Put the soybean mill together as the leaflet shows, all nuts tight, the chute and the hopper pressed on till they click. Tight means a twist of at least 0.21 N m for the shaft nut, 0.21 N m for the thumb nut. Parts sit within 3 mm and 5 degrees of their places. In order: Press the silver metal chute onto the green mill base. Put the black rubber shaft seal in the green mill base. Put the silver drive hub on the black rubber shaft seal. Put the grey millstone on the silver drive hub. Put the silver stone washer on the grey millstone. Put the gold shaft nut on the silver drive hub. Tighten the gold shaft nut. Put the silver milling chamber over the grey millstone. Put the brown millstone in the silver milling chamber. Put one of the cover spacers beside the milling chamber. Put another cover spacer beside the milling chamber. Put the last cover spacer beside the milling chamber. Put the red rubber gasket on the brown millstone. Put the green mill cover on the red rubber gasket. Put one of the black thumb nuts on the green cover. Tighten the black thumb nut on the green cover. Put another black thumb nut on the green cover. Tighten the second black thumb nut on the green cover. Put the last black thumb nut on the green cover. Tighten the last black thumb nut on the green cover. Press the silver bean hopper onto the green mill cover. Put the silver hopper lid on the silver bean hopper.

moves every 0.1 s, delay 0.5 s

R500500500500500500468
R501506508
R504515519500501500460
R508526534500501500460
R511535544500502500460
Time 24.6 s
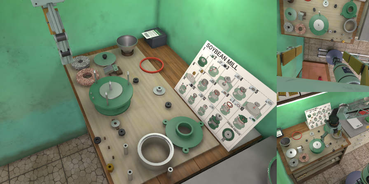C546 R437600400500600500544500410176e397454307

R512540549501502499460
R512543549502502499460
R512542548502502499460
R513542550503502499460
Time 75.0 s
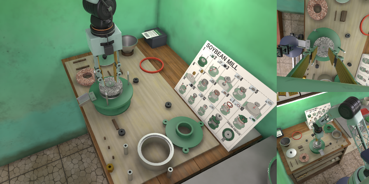C546 R467661430500600500591500541052e421481382

R502527442498498500500
R502530445498498500500
R503531444498497500500
R503530444
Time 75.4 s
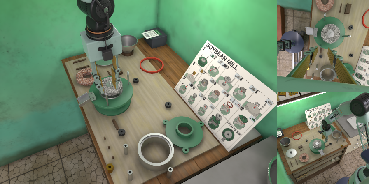C546 R469653408500600502590499545048e418471365

R503530443498498500500
R504531444498497499500
R504531448
R503529454498498500500
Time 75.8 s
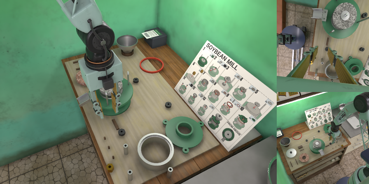C546 R470664384500600502588499548048e427472357

R502525464
R501520472498498500500
R500514481498498499500
R499509488
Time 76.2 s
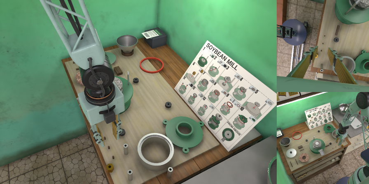C546 R472677361500600502586499551048e441478348

R499505495
R499502498
hold
hold
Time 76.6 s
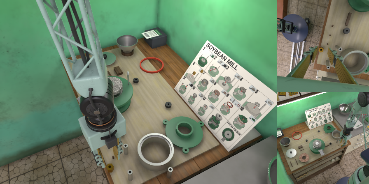C546 R473686347500600501585500553048e453485340

R500512500
R500522500
R500524500
R499515499
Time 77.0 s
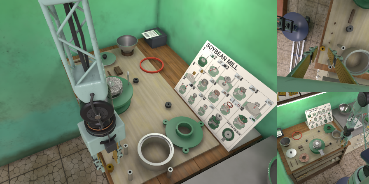C546 R473688345500600500585500553048e455487339

R499507499
hold
hold
R500499500500500500465
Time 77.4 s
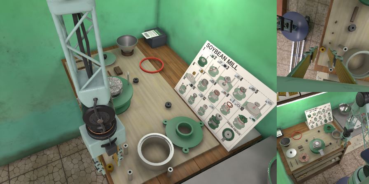C546 R473694345500600500585500553048e460491341

hold
R500500500
hold
hold
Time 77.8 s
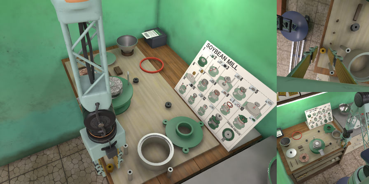C546 R472697344500600500585500553048e463494342

hold
hold
hold
R500487506500497500500
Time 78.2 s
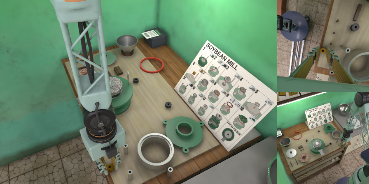C546 R472697344500600500585500553029e463494342

R500474514500493500500
R497463529500486500500
R496461541500480500500
R496460549500476501500
R497460551500475501500
R498462552501474501500
R497462552502475501500
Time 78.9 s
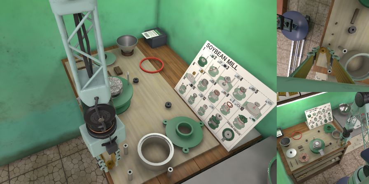C546 R472691347500600500582500557029e458490342

R497461552502475501500
R498461553502474501500
R498466556502473501500
R498473559502472501500
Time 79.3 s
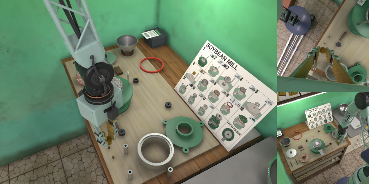C546 R471675366501600498559501580029e439477351

R498484562502470501500
R498493564502469501500
R497503561502471501500
R497510555502474501500
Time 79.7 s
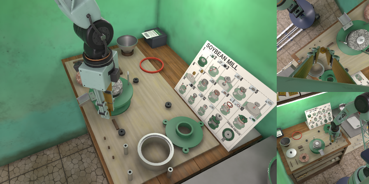C546 R470658387501600498526501597029e423470356

R498515543503479501500
R499517532503484500500
R499516519503491500500
R499512510502496500500
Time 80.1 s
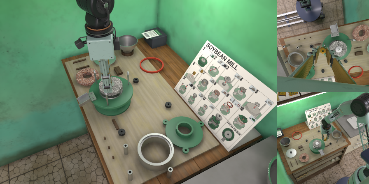C546 R469650412501600498483502599029e416471366

R499507504502498500500
hold
R500499500
hold
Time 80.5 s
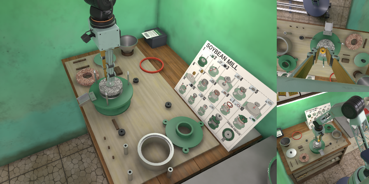C546 R468655431500600498454502589029e418478379

hold
hold
R500501501
R500503502
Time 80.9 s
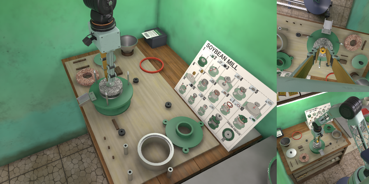C546 R467659433500600500450500587029e419480381

R499505502
R499506501
R500506500
R500506500
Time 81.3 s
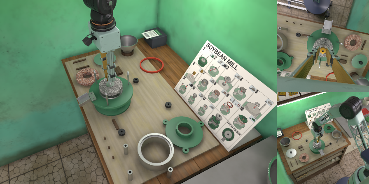C546 R467659433500600500450500587029e419480381

R500506500
R500506500
R500506500
R500506500
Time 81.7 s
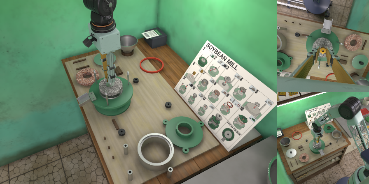C546 R467661434500600500450500587029e420481382

R500504501
R500500500
hold
hold
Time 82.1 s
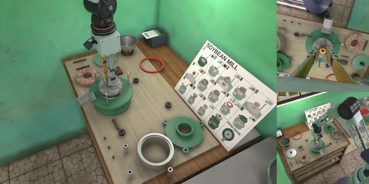C546 R467664434500600500450500587029e421482383

R500500501
hold
hold
R500500501500517500500
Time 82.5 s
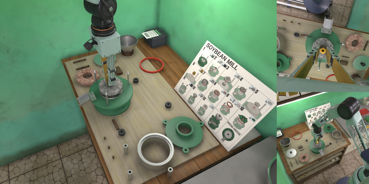C546 R467664434500600500450500587029e422483384

R500500501500534500500
R501500502500542500500
R501500502500542500500
R501500502500542500500
R501500502501542499500
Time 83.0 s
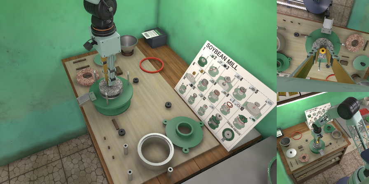C546 R467664434500600500452500588029e422483384

R501501502500542499500
R501501502500542500500
R501501502501541500500
R501500502502542500500
